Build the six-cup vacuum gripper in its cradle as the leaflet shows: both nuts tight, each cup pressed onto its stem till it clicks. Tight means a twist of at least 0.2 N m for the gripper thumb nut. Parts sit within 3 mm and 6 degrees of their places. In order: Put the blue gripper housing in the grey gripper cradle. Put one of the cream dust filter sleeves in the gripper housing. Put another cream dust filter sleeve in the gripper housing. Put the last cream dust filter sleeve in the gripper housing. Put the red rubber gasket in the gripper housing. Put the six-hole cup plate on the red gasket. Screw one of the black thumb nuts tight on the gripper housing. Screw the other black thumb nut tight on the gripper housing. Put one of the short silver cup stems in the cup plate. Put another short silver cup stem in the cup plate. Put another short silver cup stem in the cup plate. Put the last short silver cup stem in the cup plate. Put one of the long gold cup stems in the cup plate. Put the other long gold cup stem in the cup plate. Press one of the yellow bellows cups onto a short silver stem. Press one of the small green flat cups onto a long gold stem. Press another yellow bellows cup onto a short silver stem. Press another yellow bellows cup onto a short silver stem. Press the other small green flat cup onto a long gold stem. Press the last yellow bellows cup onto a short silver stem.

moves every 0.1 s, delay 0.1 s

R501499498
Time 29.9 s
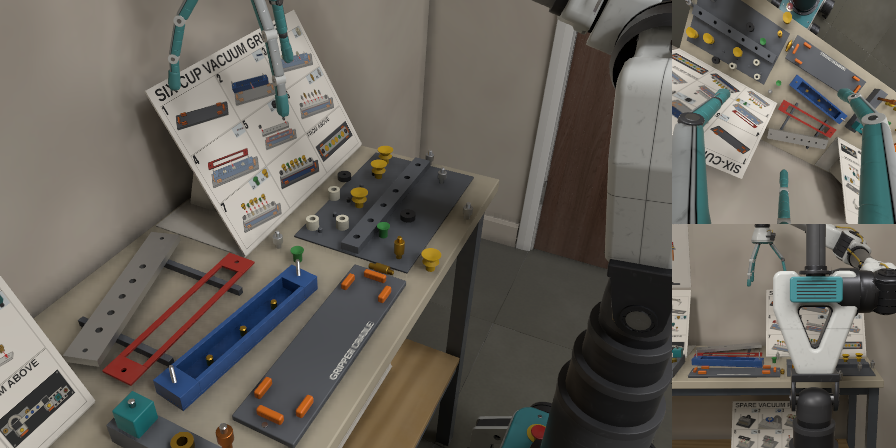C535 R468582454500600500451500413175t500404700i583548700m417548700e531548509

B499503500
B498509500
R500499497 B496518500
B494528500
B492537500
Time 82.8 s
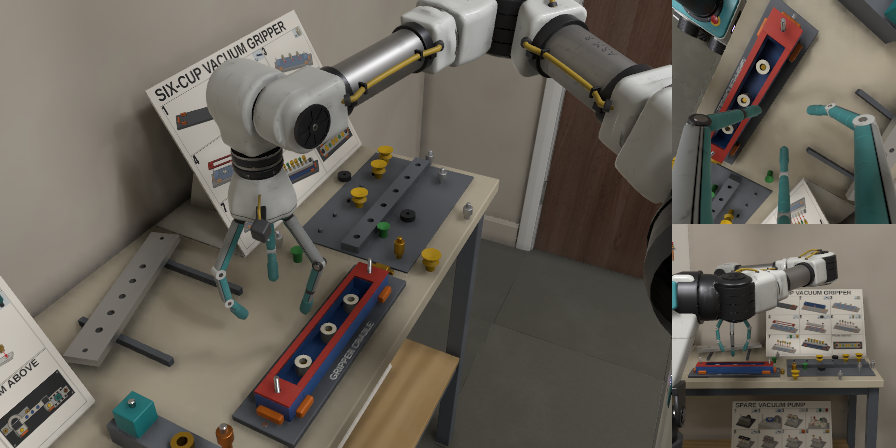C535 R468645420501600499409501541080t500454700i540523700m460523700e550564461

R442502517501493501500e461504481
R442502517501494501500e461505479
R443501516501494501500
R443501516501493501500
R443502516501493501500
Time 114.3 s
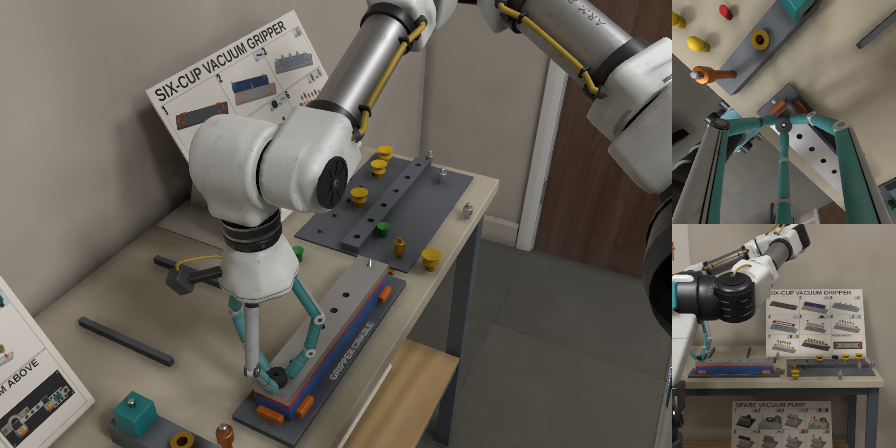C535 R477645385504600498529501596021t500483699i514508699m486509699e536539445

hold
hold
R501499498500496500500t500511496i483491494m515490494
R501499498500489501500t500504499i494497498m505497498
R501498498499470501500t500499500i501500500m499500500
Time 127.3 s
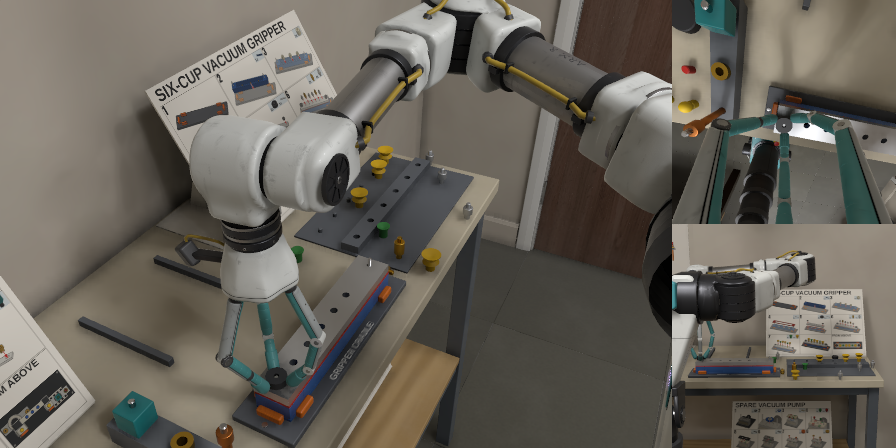C535 R477645384504600497578499562024t500482700i516508701m485510700e536565453

R500499499503566498500t500516494i480490491m516489492
R500499499503567498500t500518494i477489491m519487492e501494500
R501499499503567498500t500516494
R501498498503567498500e502491500
R501499498503568498500
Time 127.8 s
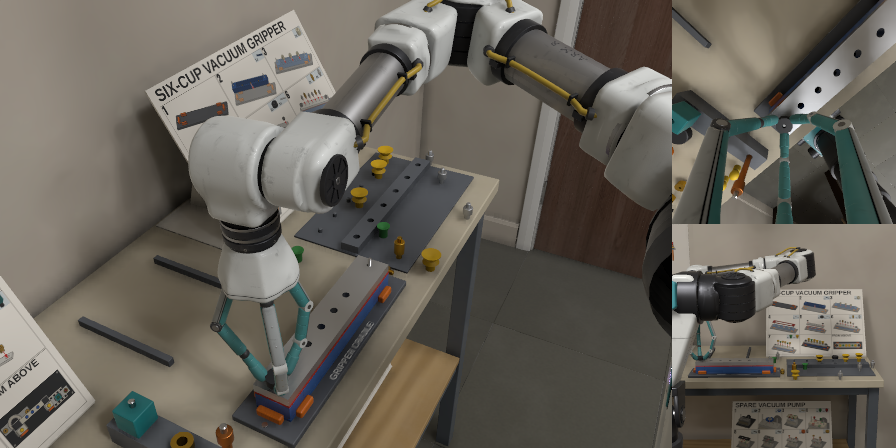C535 R476646385504600497590495456021t500484699i515508699m486509699e536561453

R501498498503568498500t500514496i480490492m517489493
R501498498503568498500i479489492m517488493e501493499
R500499498503567498500t500516495i478489491m519488492
R500499498503567498500e501489498
R500499498503567498500m518488492
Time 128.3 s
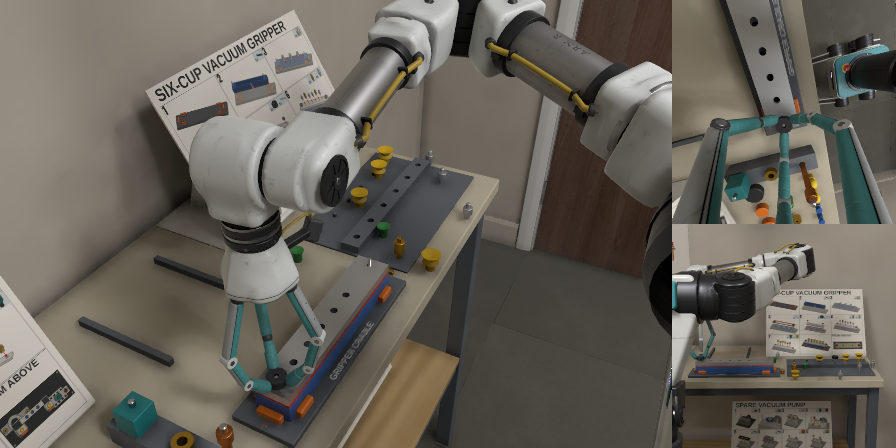C535 R477646384504600497517496402021t500483699i515508699m486509699e536559452

R500498498503568498500
R500498498503568498500e501493499
R500498499503568498500
R501498499503567498500e502491499
R501499498503567498500
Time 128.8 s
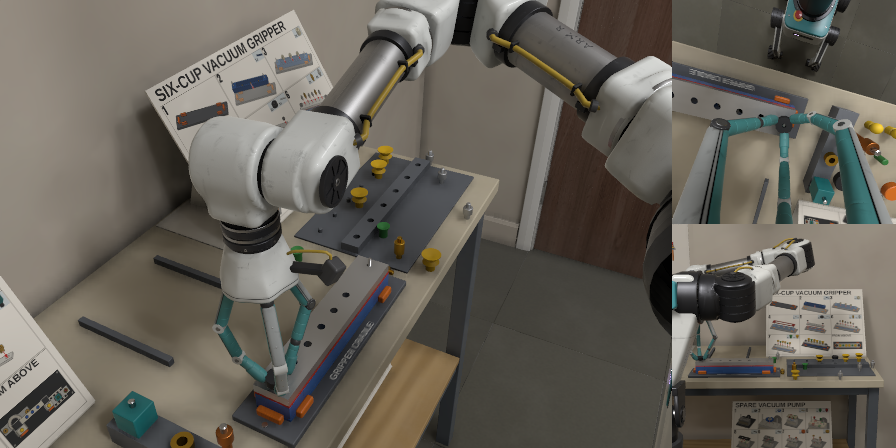C535 R477646384504600497417502444021t500483699i515508699m486509698e536554451

R500499498503567498500e502490499
R500498499503568498500t500514495i480490492m516489494
R500498499503568498500t500516495i478489491m518487493e501490497
R500499499503568498500
R500498499503567498500e502489497
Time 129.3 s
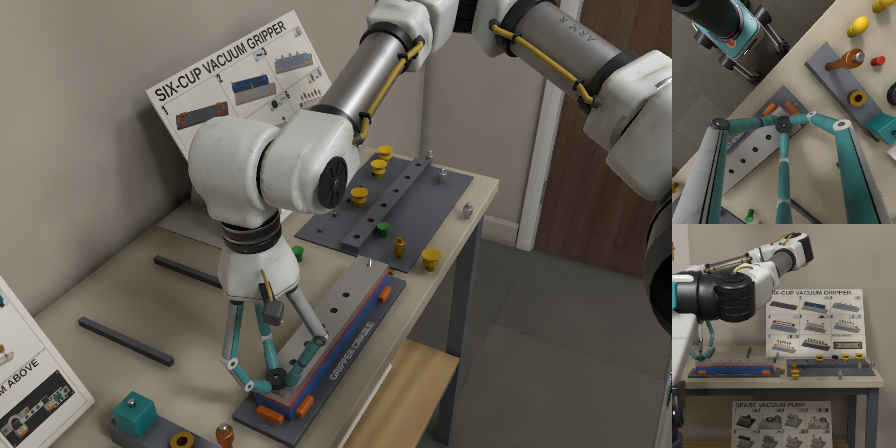C535 R477646384504600497406505534021t500483699i515508699m486509698e535550450

R501498498503567499500m518488493
R501498499503567499500e502487496
R501499498503568498500
R501499499503568498500e501487495
R501499499502564498500
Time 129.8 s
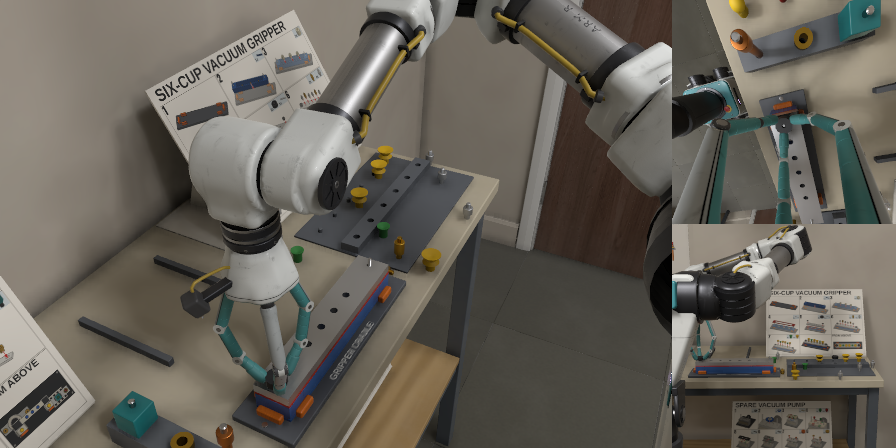C535 R476646384504600498482503598021t500484699i514508699m485509699e535544447

R501498499502544499500
R501498498501522500500
hold
hold
hold
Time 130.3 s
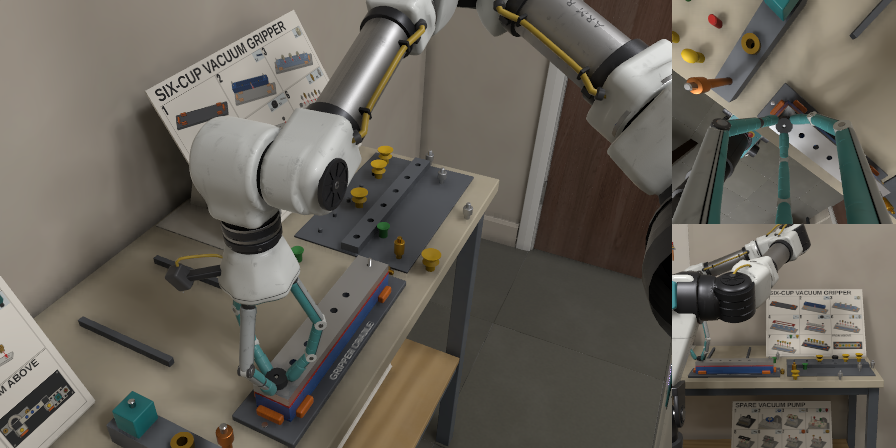C535 R476646384504600497532501595021t500484699i514508699m485509699e536541446

R501499499500497500500t500512496i484491494m514491495
R501499498500490500500t500504499i494497498m505497498
R501498498499471500500t500499500i501500500m499500500e500506503
R501498498498451501500t500499500i501500500m499501500
R501499499497438501500t500498500i501500500m499501500e502512507
R501499499497434502500t500498500i502500500m499502500
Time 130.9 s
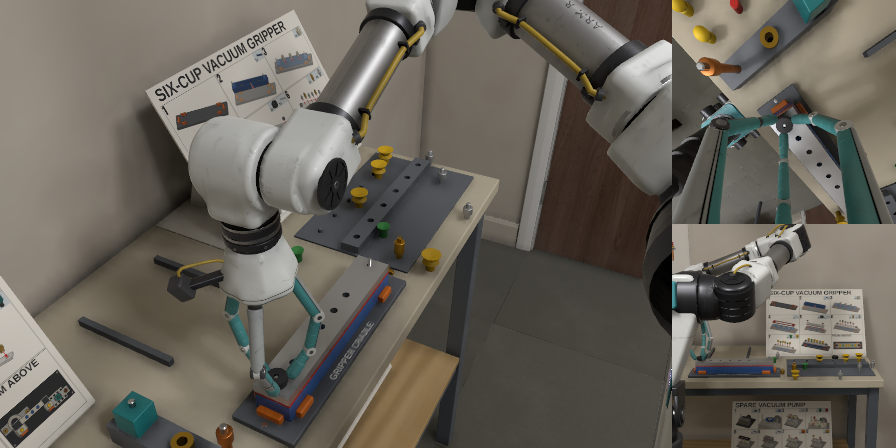C535 R477646384504600497491503600025t500482699i516511700m483509699e536544447

R500499499497433502500t500496500i503500500m497502500
R501499499497433502500m498501500e500513506
R500499499498433502500i502501500
R500499499498433502500t500499500m499500500
R500499499498433502500t500499500e501512505
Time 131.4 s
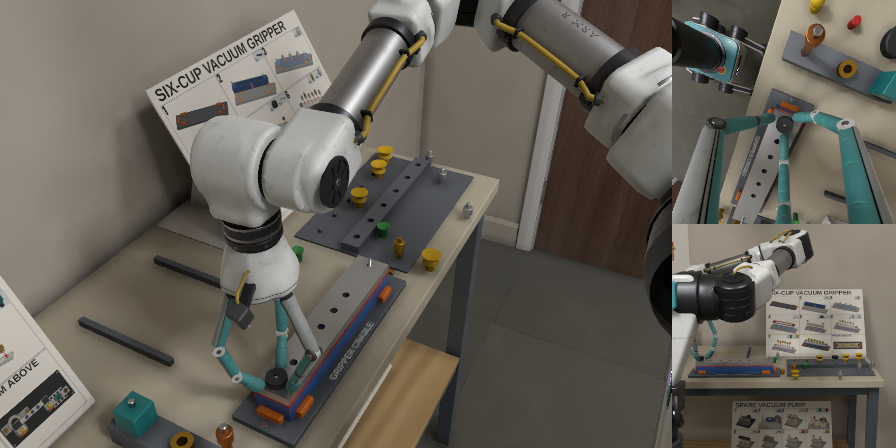C535 R477646384504600497410505543032t500478699i520511700m481511699e536549450

R501499499497433501500
R501499499497432501500
R500500499497432502500e500512503
R500499499497433502500
R500499498498433502500
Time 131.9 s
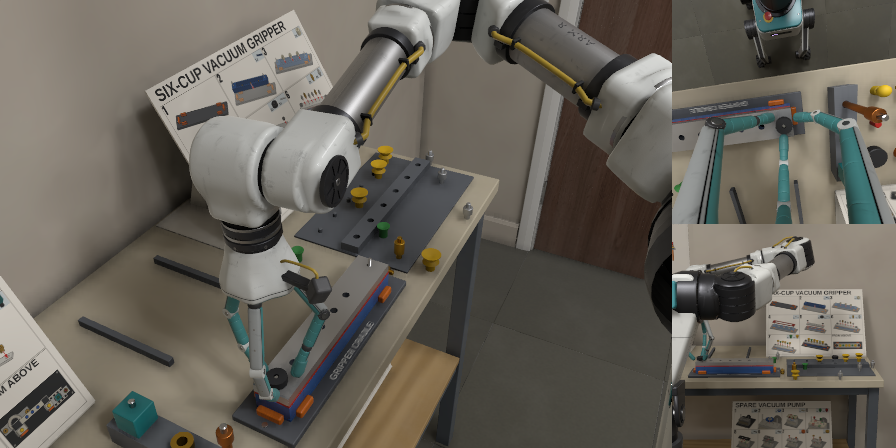C535 R477646384504600497412502452033t500477699i520511700m480511699e536554451

R501499498498433502500e500511503
R500499499497432502500
R500499499497432502500e502507503
R500499498497433502500
R501499498498433502500
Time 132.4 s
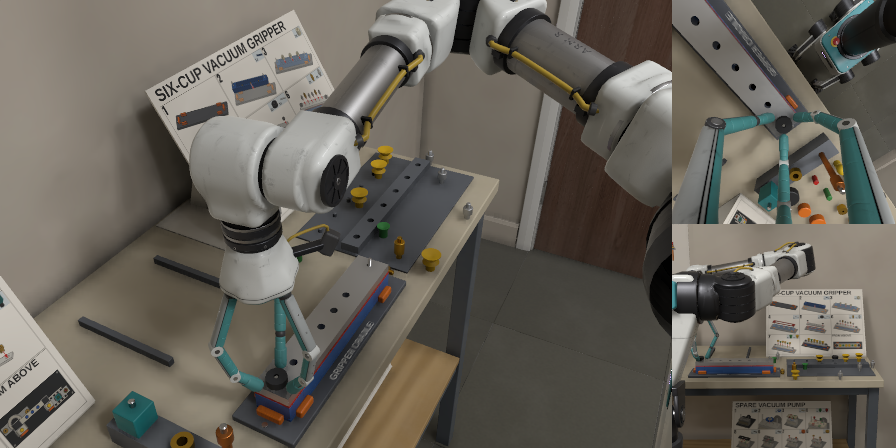C535 R477646384504600497508497400033t500477699i520511700m480511699e536558452

R501499499498433502500e501510503
R500499499498432502500
R500499499497433502500e501507502
R501499499497433502500
R501499499497433502500
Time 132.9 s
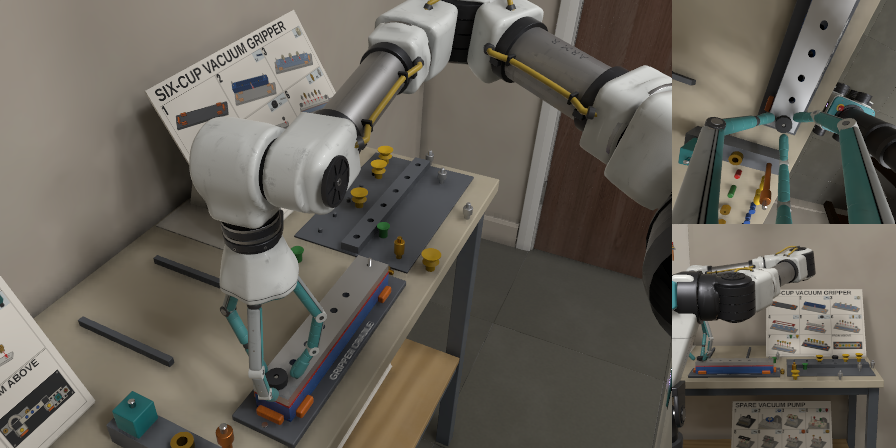C535 R477646384504600497590495457033t500477699i520511700m480511699e536562453

R501499499497432502500e501509502
R500499499498432502500
R500498499498433502500e501504501
R501499498498437502500
R500499498498456501500
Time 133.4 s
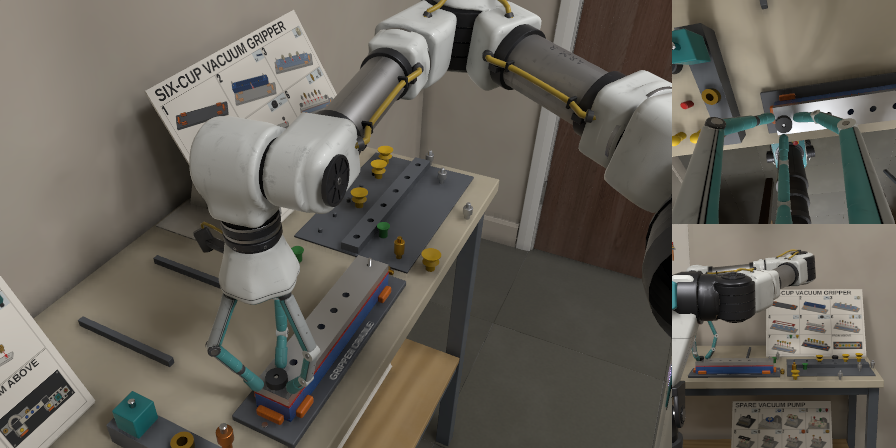C535 R477646385504600498583498556033t500477699i520511700m480511699e535565453

hold
R500499499500493500500
hold
hold
Rt500502500i497498499m502499500
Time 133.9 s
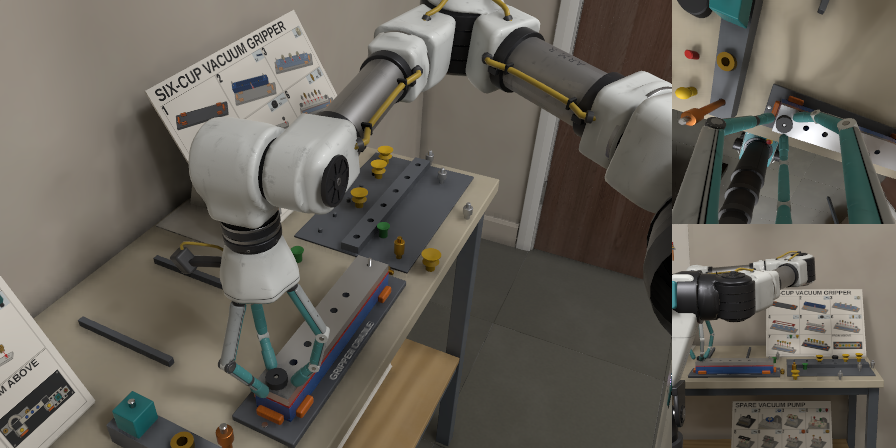C535 R477646384504600498563499578033t500477699i520511700m480511699e535565453

R500499499500502500500t500504500i495497499m504498500
R500499499500504500500t500504500i495497500
R500499499500510500500t500504500m504498500
R501499499501527500500t500504500i501501500m504498500
R501499498502547499500t500499500m504498500e502496501
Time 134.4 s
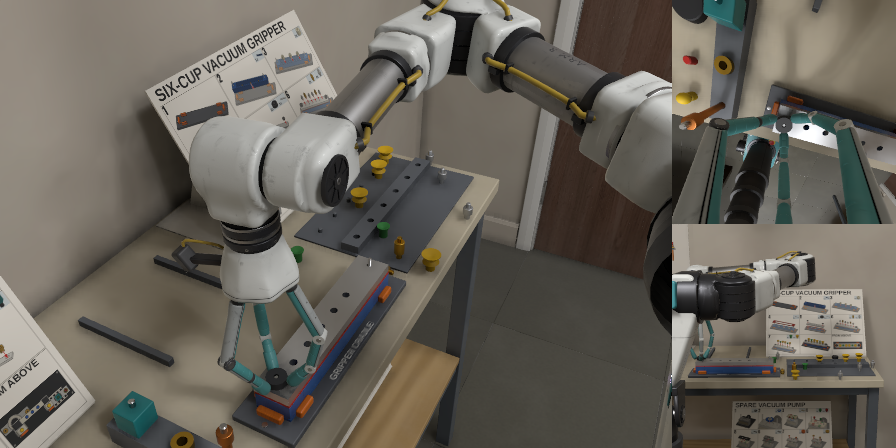C535 R477646384504600497573499568024t500482699i517509700m485509699e536565453

R501499499503560498500t500506498i489495496m507495497
R500499499503565498500t500517494i477487491m518488492e501491499
R500499499503566498500t500522492i474485489m522485489
R500499499503566498500t500524491i473482488m525482488
R500499499503567498500e501495500
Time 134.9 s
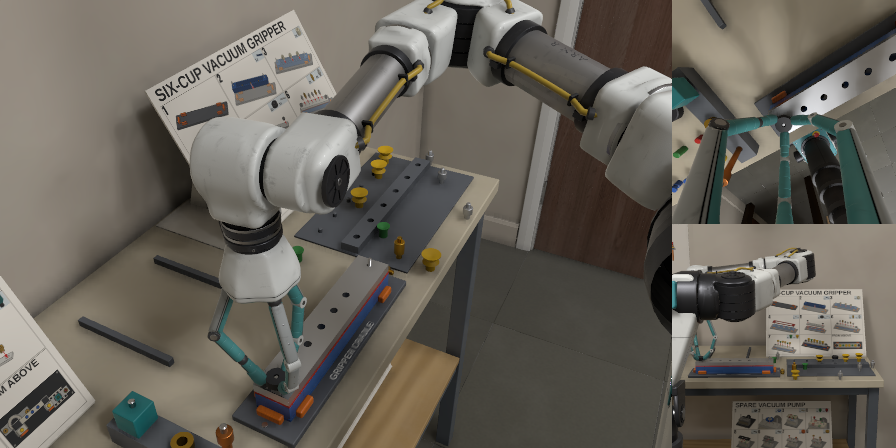C535 R477646384504600497599495488021t500482699i513510699m487509699e536563453

R500498499503567498500i475481488
R501498499503567498500t500524491i473479487m527481487e502492500
R501498499503566498500t500527490i469476484m530479484
R501498499503566498500t500524491i473478486m526481486e502490499
R501499499503566498500t500527489i470476484m530479484
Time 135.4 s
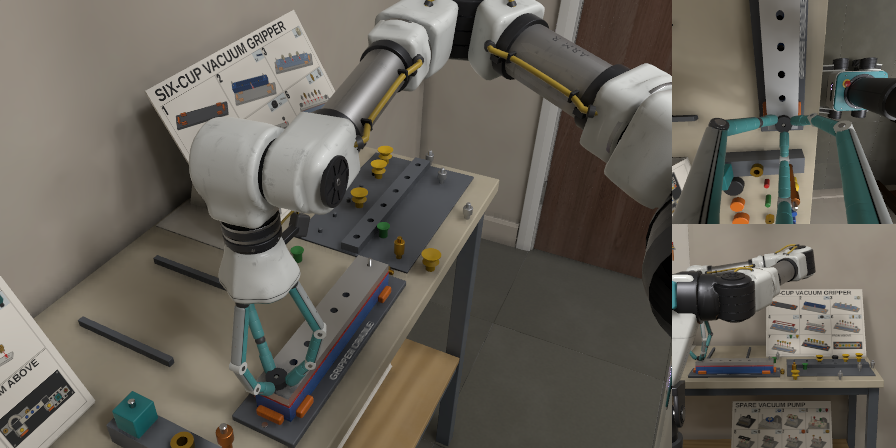C535 R477646384504600497531496405020t500483698i513510699m487508698e536559452

R501499499503566498500t500531488i467474481m534477482
R501499499503567498500t500532486i465472479m535476480e501492499
R502498499503567498500
R502498499503565498500t500531487
R502498498503559498500i466471479e500493498
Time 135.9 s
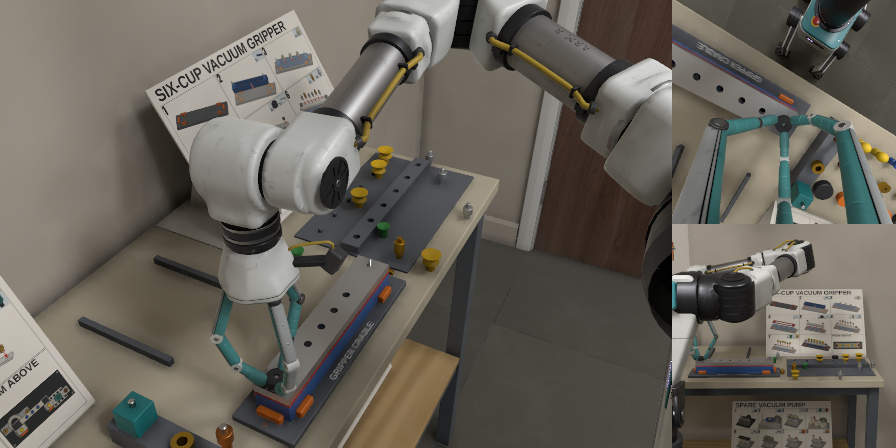C535 R476646384504600497442500418020t500483698i513510699m488508698e536556452

R502498498502553498500
R502498498502548498500m533475481e500493498
R502498498502546498500
R502498497502546498500i464473479m531474482e500493498
R502498497502546499500
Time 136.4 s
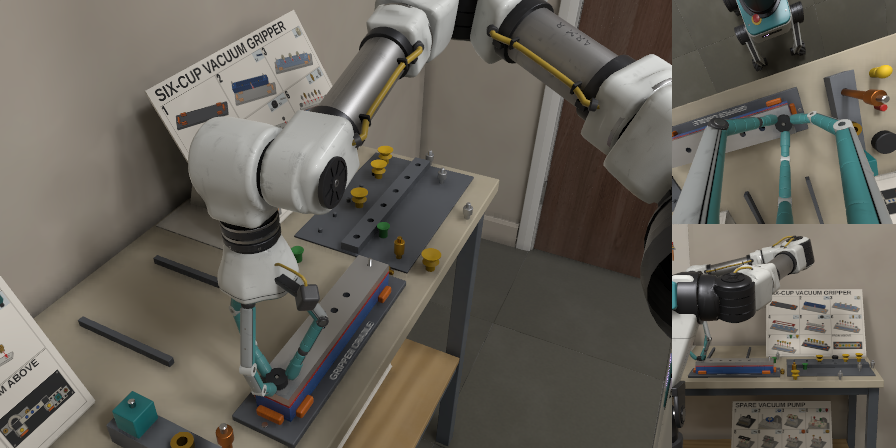C535 R476646385504600497400504491020t500482698i515507699m489510698e536552450

R503498497502546499500m529472482e501493498
R502499497502546499500i462479480m528469482
R502498497501546498500i460482480m524466482e501492498
R501498496501546499500i458486480m521463482
R501498496502546499500i458487480m520462482
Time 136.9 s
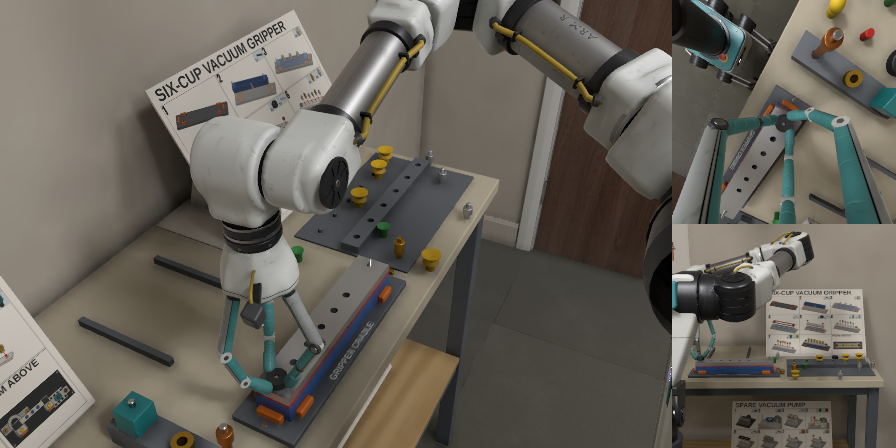C535 R477646385504600497419505559020t500482698i518502699m494513697e536548449

R501498496502544499500i458488480m519461482
R500498496501535499500i456489480m520461482e500495498
R500498496501526499500t501531487i456491480m519460481e500495498
R500499498500491500500t501531487i455492480m519459481
Rt501531487i455493480m519458481
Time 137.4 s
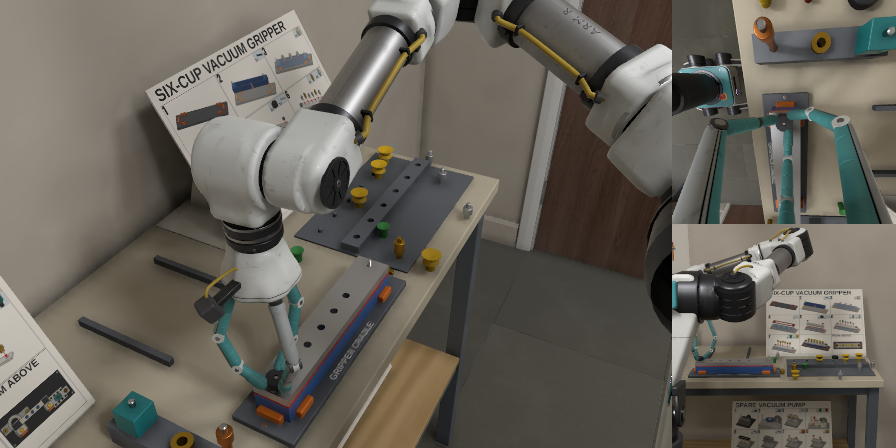C535 R477646385504600498451504587020t500483698i518501699m493511697e536546448

hold
hold
Rt501533486i454490479m527467480
Rt500525490i464477480m530505489
Rm525514494
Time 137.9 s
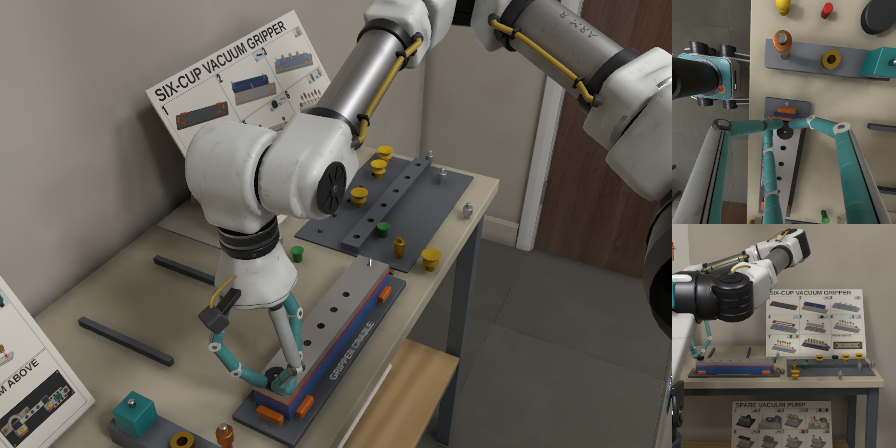C535 R476646382504600497440505580016t500495693i507510697m499474686e535547448

R505500509t500519493i466475480m523512495
R501499503500500500500 B500500500
Ri469486484
Ri469485483
hold
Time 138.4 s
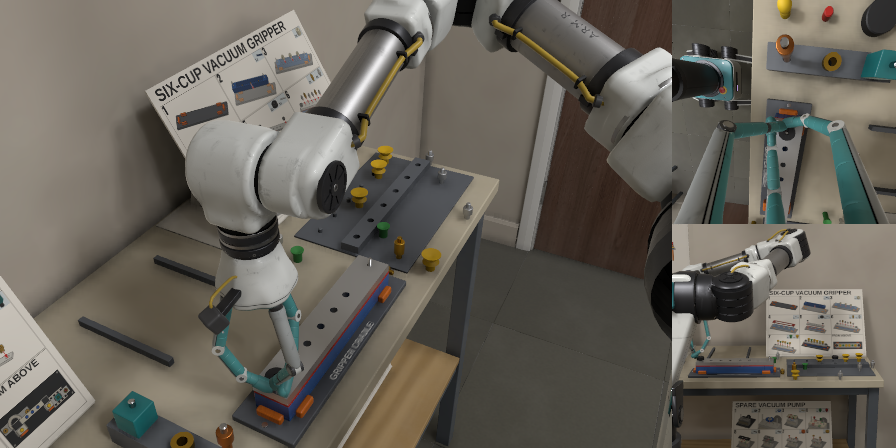C535 R476646381504600496440506580006t500499693i505500696m501478688e535548448

R501499500500500500500i468484482
hold
hold
hold
hold
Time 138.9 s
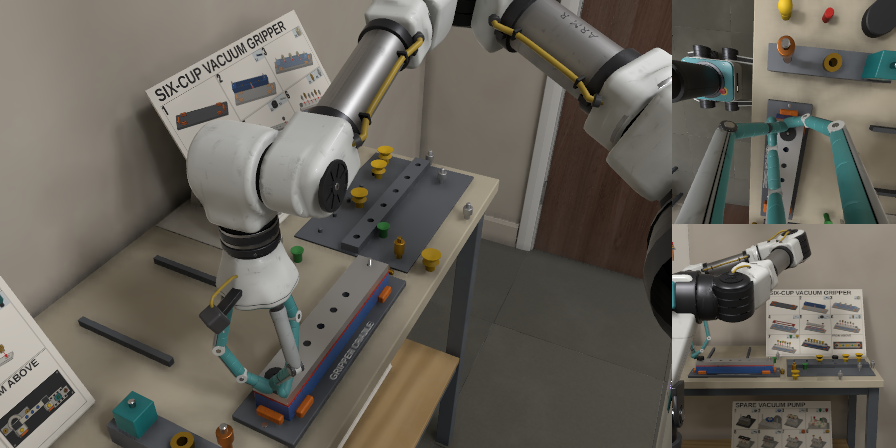C535 R476646381504600495440506580006t500501693i506501696m501479688e535548448

R500499499500500500500
hold
hold
hold
R501500506502499501500t500513494i469483482m519504493
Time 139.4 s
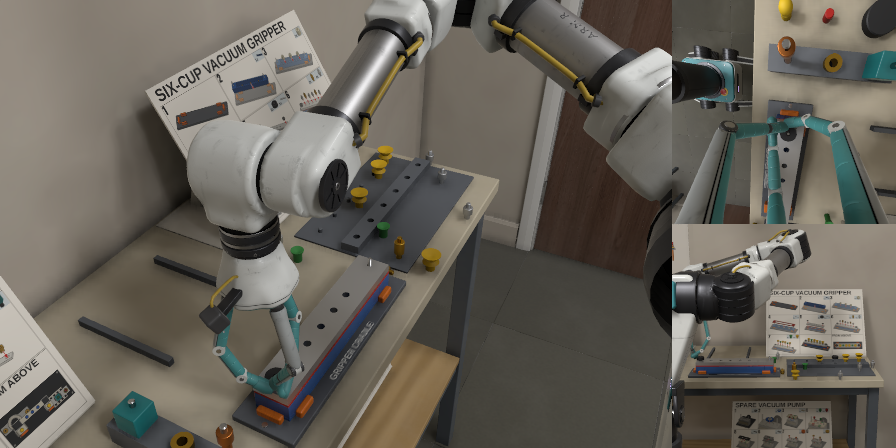C535 R476645381504600495441506580006t500502692i506502696m501480688e535548448

R501501513503498501500t500501499i482491491m508510500
R501501513504497502500t500485505i503503500m489522508
R501501512504492502500t500477506i514511503m478529511
R502501509503475503500t500476506i514513503m479529510
R503502506502455502500t500476506i512509503e502507504
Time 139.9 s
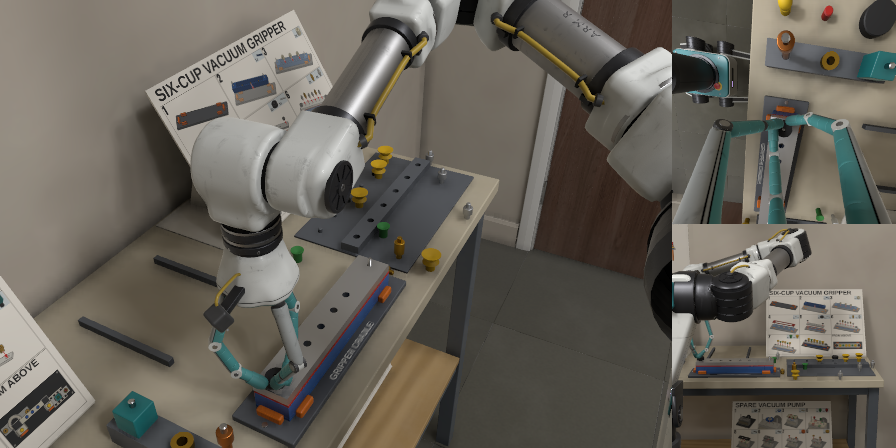C535 R476645384501600499431502573025t500479699i517510699m486492694e536548449

R500502502501442502500t500492502i505503501m489521506e500508503
R500500499500438501500t500501500i501501500m498511501
R500498497500437500500t500505499m501504500e500508503
R500498497501437500500m503500499
R500499498501437500500e499506501
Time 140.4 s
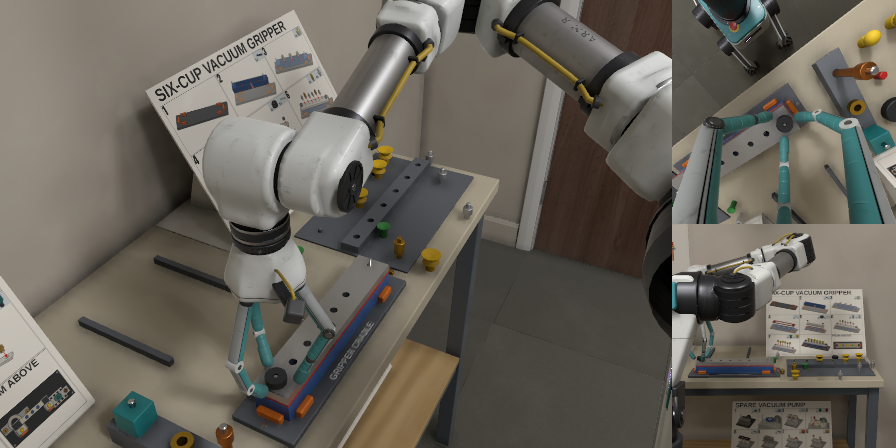C535 R476646385500600500400500498038t500475700i521513699m477514700e537550451

R500499498501437500500m501499500
R500499499500437500500
R500499499500441500500e502506503
R500499499500459500500
hold
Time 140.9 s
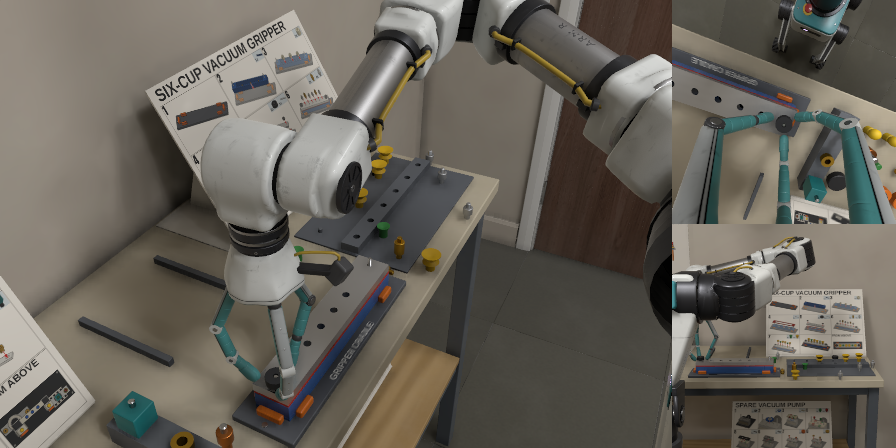C535 R476646385500600500447500415037t500475700i521513699m479512700e536553451

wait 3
R501499499
hold
hold
R501499500
hold
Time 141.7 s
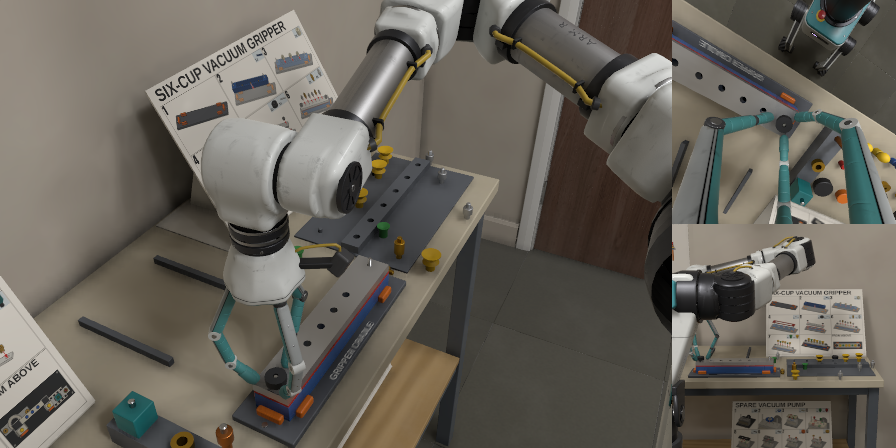C535 R476646385500600500452500413037t500475700i521513699m479512700e536553451

hold
hold
hold
R501499498t500505500i496497500m505497500
R501499498500502500500
R501499498500504500500t500505500i496497500
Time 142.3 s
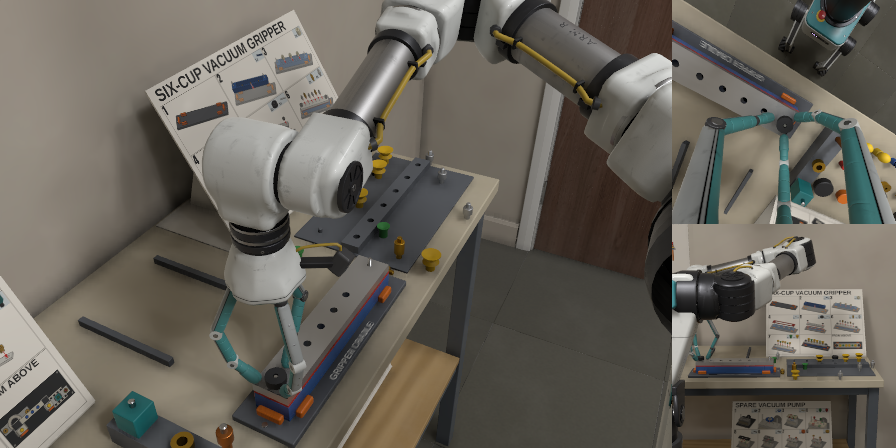C535 R476646385500600500451500413031t500478700i519511699m481511700e537553451

R501499499500506500500t500505500i496498500m505497500
R501499499500512500500t500505500i496498500
R501499499500517500500t500505500i499500500m501500500
R501499499500521500500t500506498i492495497m509494497
R501500499500522500500t500518493i476487490m524484489
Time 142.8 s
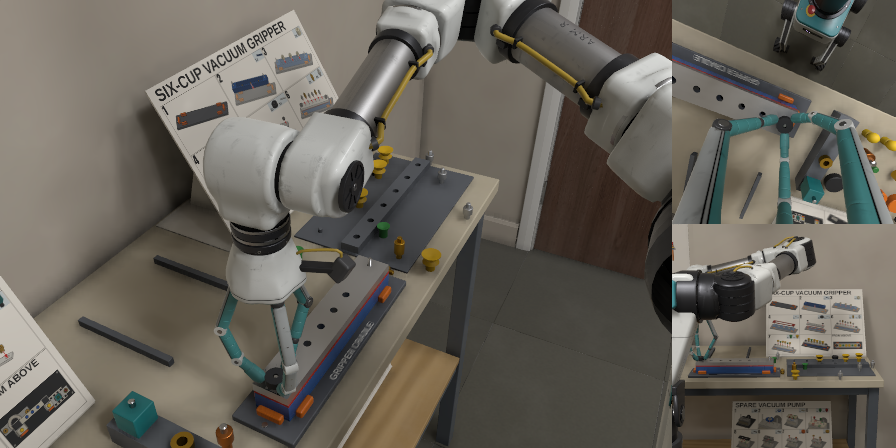C535 R477646385500600500435500424023t500484700i516509700m484511700e537553451

R500499498500522500500t500529487i462480481m538476480
R500499498500522500500t500523490i468485485m531479484
R500499498500522500500t500524490i465485484m530476483e500497499
R500498498500522500500t500527489i460485481m531472481
R501498497500522500500t500530487i455485478m533469479
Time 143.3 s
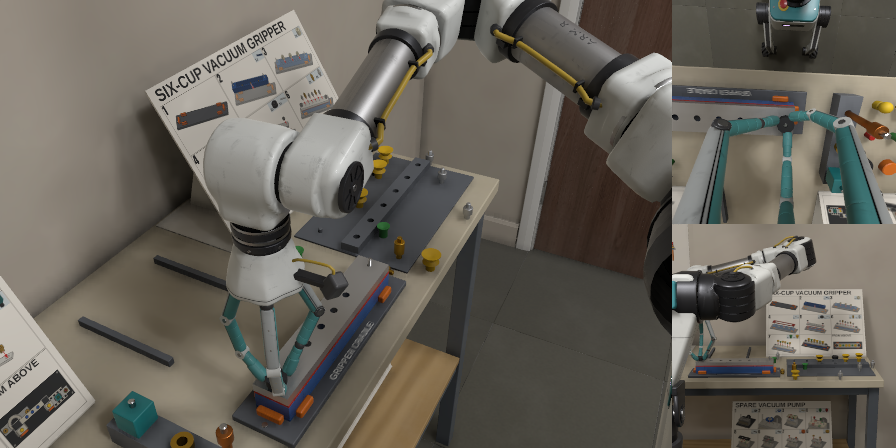C535 R477646385500600500413500450020t500486698i518504699m490513698e537552451

R501498497500521500500i453487478m531467480
R500498497500515500500i453490479m530465480
Rt500526489i459495483m526464482
Rt500530487i455494480m529461478
Ri455495480m529459478
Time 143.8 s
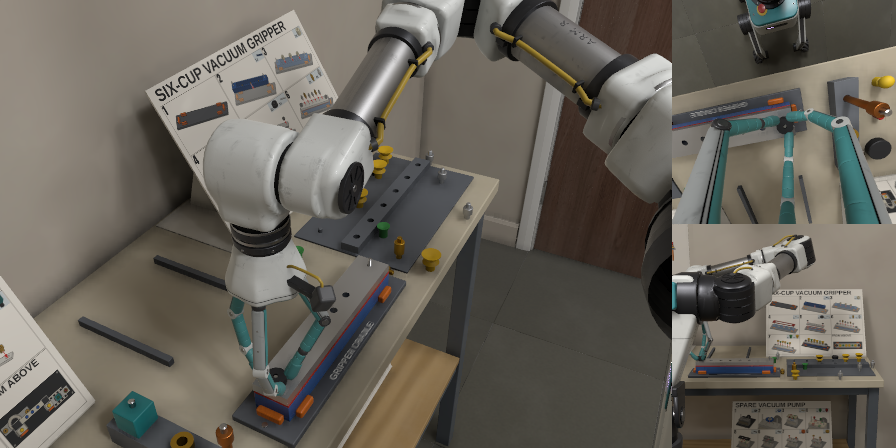C535 R477646385500600500405500468019t500486698i516502698m490515699e537552451

Rt501530487i455496480m528458478
R500498499501501500500t501530487i454498480
R500498499501505500500t501530487i454499480m527457477
R500498500500509500500t501530487i454500480m527455477
R500499500500511500500
R500499500500511500500t501530487i454502480m526453476
R500499499500508500500t501530487i453503480m525451476
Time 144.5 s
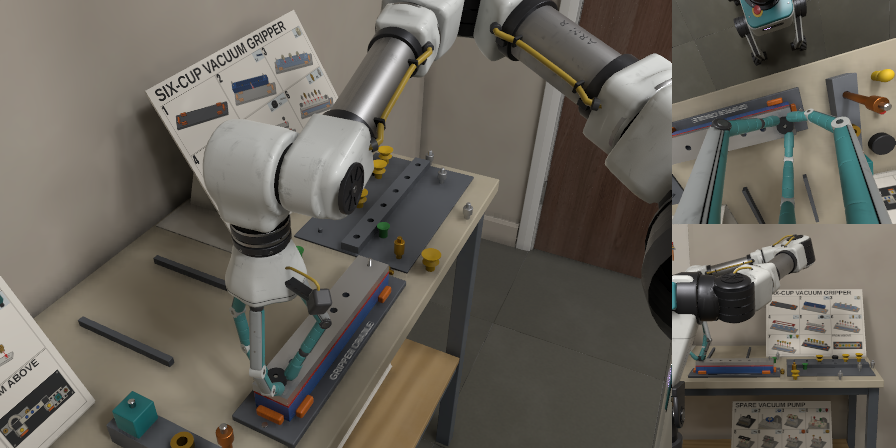C535 R477646385500600500403500477019t500486698i516501698m491516699e536552451

R500498499500505500500t501529487i453505480
Rt501529487i453506481
Rt501529488
Rt502529488
R499498500t501522491i463500486m522462483
Rt500508498i488499497m508489497
Rt500499500i501500500m500501500
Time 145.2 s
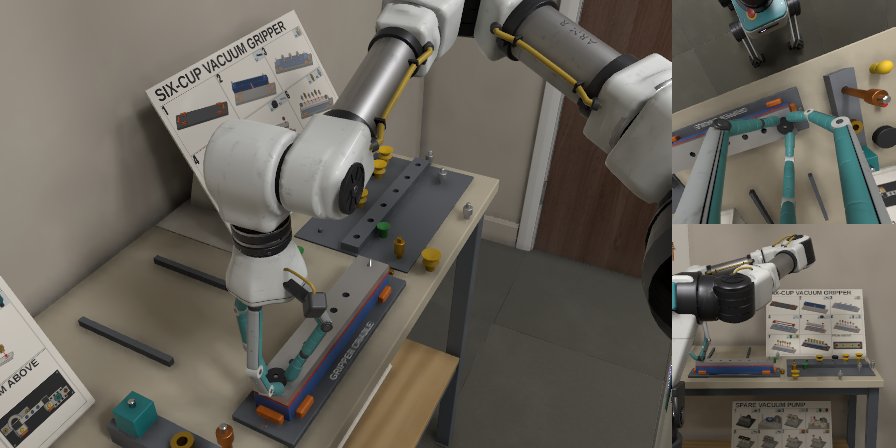C535 R477646385500600500402500482020t500486698i516501698m491516699e537552451

Rt500499500i501502500m499501500
R500499499t500499500i500503500m497501500
Rt500499500i500503500m497500500
Rt500497500i501504500m496501500
Rt500497499
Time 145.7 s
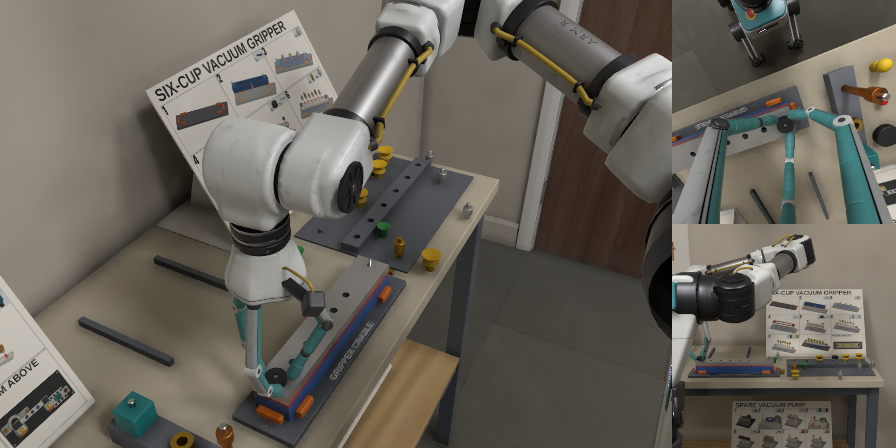C535 R477646385500600500402500483027t500482698i520503699m488518699e537552451

Ri501503499
Rt500500499
R501497499t500500501i501501500m498500500
R501488501500499500500t500498501i500503501m496497500e506494502
R502479508500497500500t500497501i500505501m495495500e512490504
R505478525500492501500t500497501m496495500e526491512
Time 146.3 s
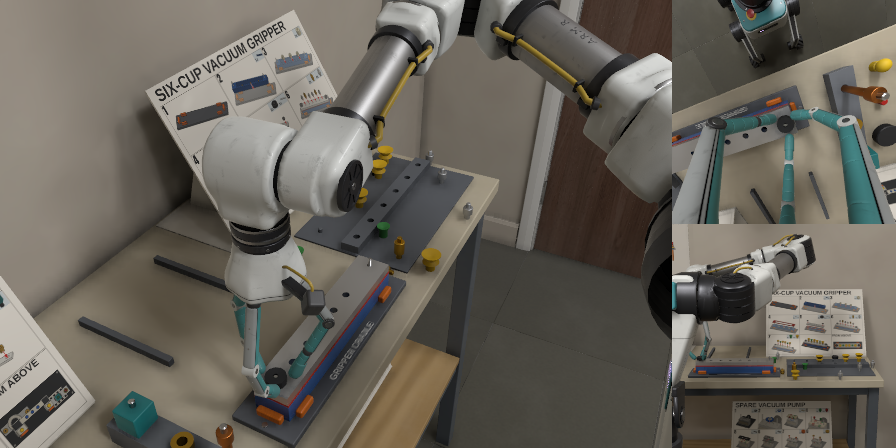C535 R477644386500600500402500482032t500479698i521507699m484517699e538550451

R508484544500487500500i500503501m497496501e538501521
R510492558500483500500i500502501e545509525
R511498564501482500500e546515525
R512503565501481500500e545516522
R512504565501481500500e543515519
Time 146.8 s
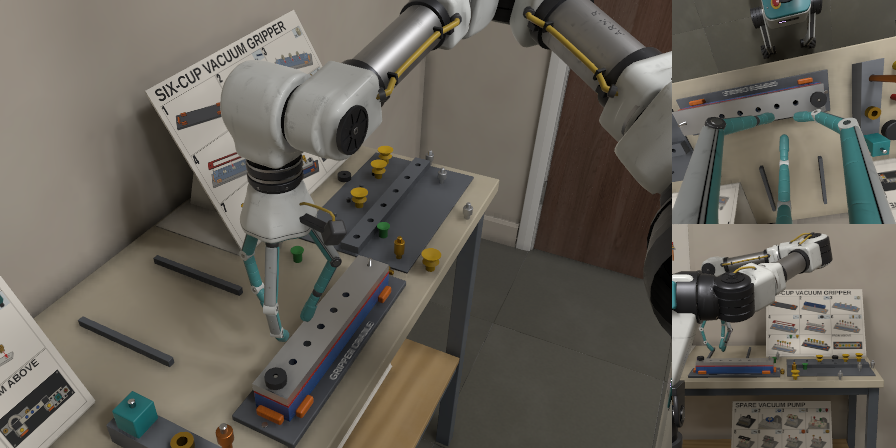C535 R480639405500600499407499463035t500477699i521512700m480512700e553551459

R511504565501481500500e541516514
R511504565501481500500e538515512
R511504565501481500500e536513510
R512504565501481500500
R511504565501481500500
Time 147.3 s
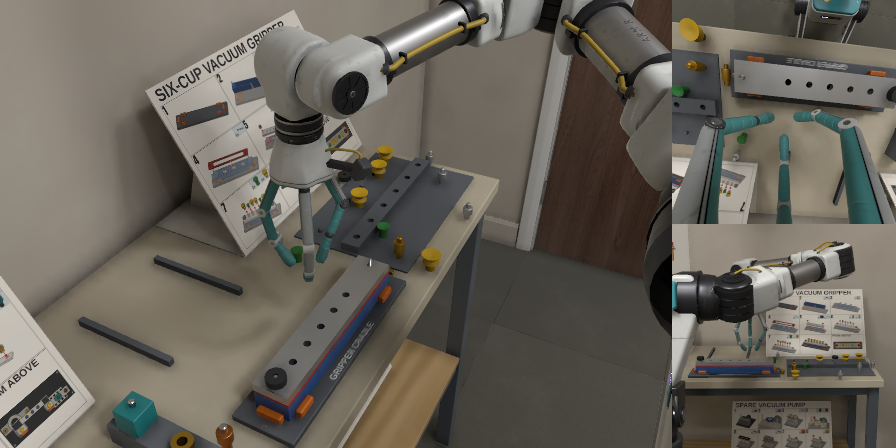C535 R485641435500600499422499438035t500477699i521512700m480512700e571558465

R511504565501481500500
R511504565501481500500
R511504565501481500500e515507502
R511504565501481500500
R512504565502481500500
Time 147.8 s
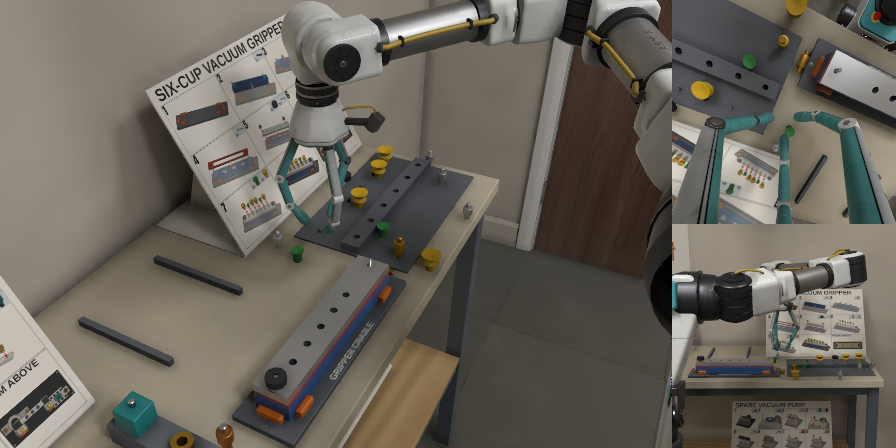C535 R490644464500600499443499418035t500477699i521512700m480512700e582563467

R512504565502481500500
R511504565501481500500
R511503565501481500500e495504500
R511504564501481500500e488503500
R511504563501481501500e484504500
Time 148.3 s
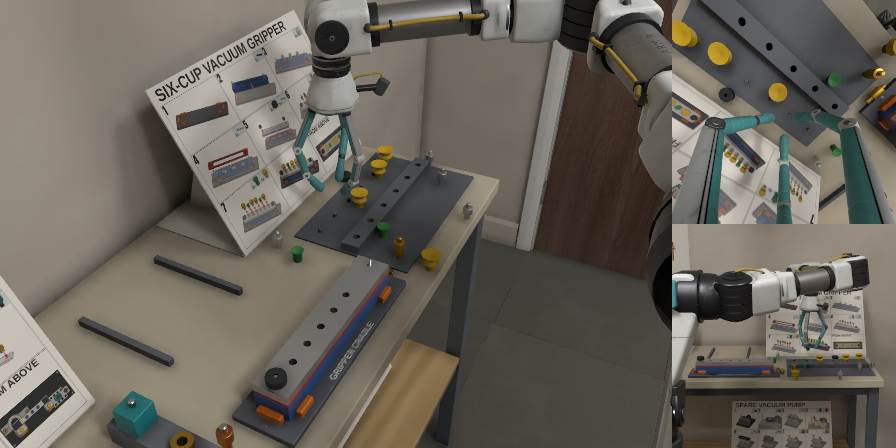C535 R496647497500600499472499404035t500477699i521512700m480512700e583566468

R510506559501482501500e481505499
R509510545502485500500e482508499
R506514529502489500500e485509499
R503512514
R501507504
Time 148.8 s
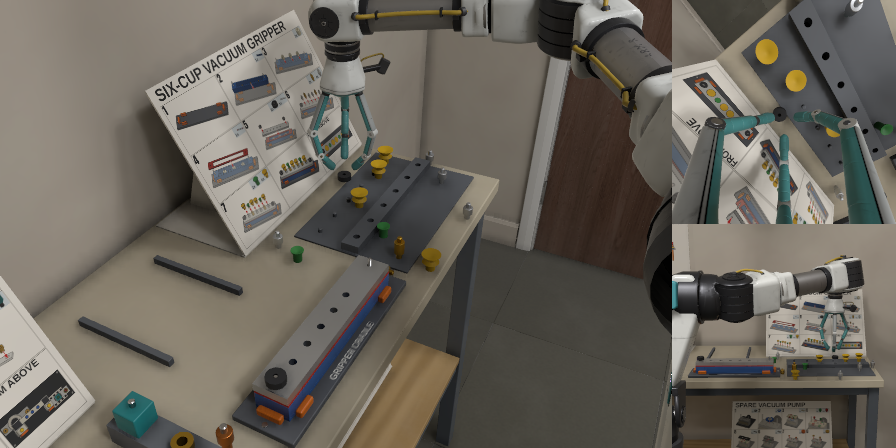C535 R500651519500600499495499400035t500477699i521512700m480512700e577568468

R500502499501499500500
R500500498
hold
hold
hold
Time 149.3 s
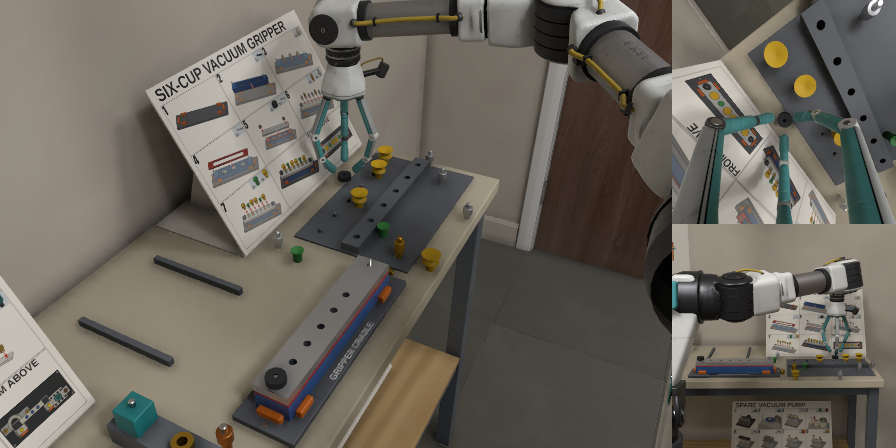C535 R500653520500600500496500400035t500477699i521512700m480512700e576569468

hold
hold
R501498498
R501498497
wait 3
R500504498t500498500i501501500m498501500
R500510498
R501512498
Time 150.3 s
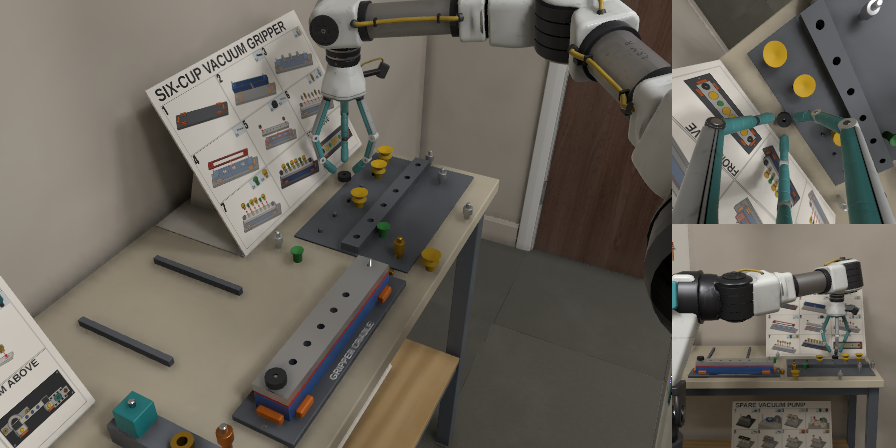C535 R500654520500600500496500400036t500476699i521512700m479513700e576569468

R501510499
R501505499
hold
hold
hold
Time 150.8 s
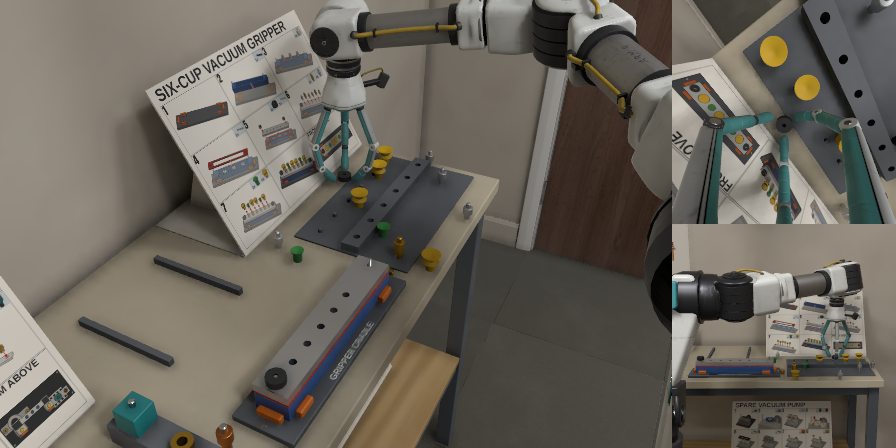C535 R500658520500600500496500400038t500475699i522512700m478513700e576570468

Rt500502500i497498500m503498500
Rt500505500i495497500m505497500
Rm505497500
Rt500505500i495497500m505497500
Rt500505500i495497500m505497500
Ri495497500m505497500
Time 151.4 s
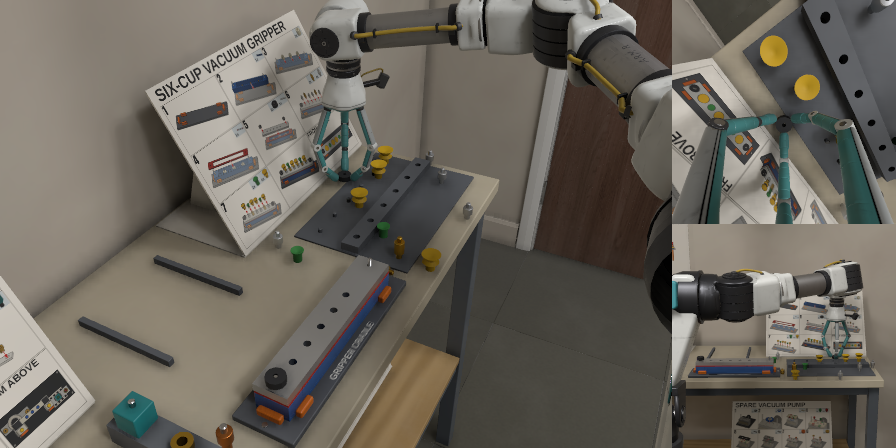C535 R500658520500600500496500400025t500481699i516509700m484510700e576570468

R500497498t500501500i497498499m503498499
R500488496500499500500t500505498i492496496m509495496
R501479491500495500500t500510496i487493494m514492494
R503472477500484500500t500512496i485492494m515492494
R505472461500472500500t500511497i486492495e523490501
